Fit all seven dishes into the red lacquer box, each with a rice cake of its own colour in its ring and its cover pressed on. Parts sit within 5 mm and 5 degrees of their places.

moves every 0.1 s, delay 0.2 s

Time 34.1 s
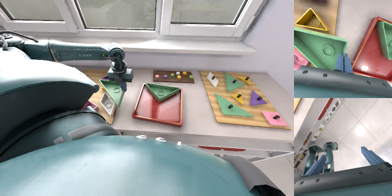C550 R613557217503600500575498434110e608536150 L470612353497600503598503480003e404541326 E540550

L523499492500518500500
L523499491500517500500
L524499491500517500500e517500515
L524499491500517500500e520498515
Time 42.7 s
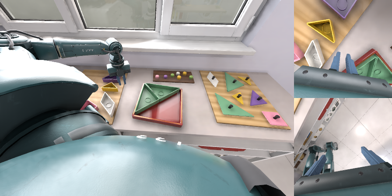C550 R613557217503600500575498434110e608536151 L461613370497600500592503539019e403540325 E540550

L481502511500486500500
L481505510501489500500
L483508510501493500500
L485511510500496500500
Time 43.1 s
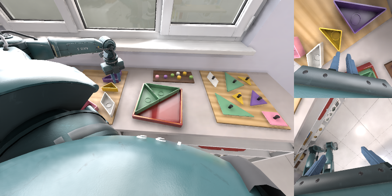C550 R613557217503600500575498434110e608536151 L452614375497600499580503560020e401540323 E540550

L488512509500498500500
L492510507
L495507504
L497504502
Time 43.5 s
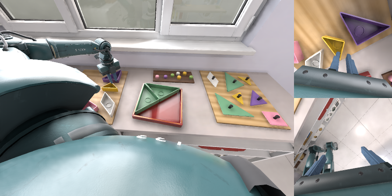C550 R613557217503600500575498434110e608536150 L447618379497600499576503565020e401540323 E540550

L498502501
hold
L499500500
hold
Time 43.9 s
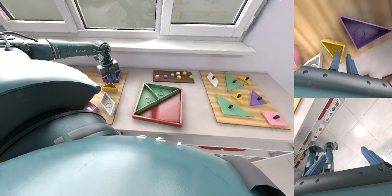C550 R613557217503600500575498434110e608536151 L445620380497600500576503564020e402540323 E540550

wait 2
L500502500500500500503
L500505500500500500497
L500509499
L500513498
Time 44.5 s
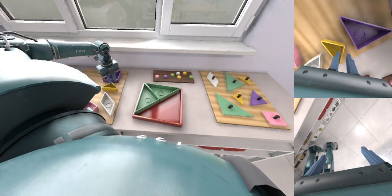C550 R613557217503600500575498434110e608536151 L445621380497600500576503564023e402541324 E540550

L500515499
L500514500
L500511500
L501507500
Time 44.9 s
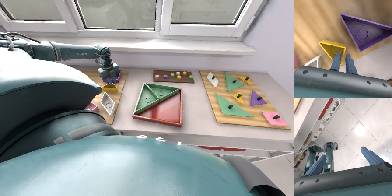C550 R613557217503600500575498434110e608536151 L445626379496600500576503564017e403541325 E540550

hold
hold
L500500500
hold
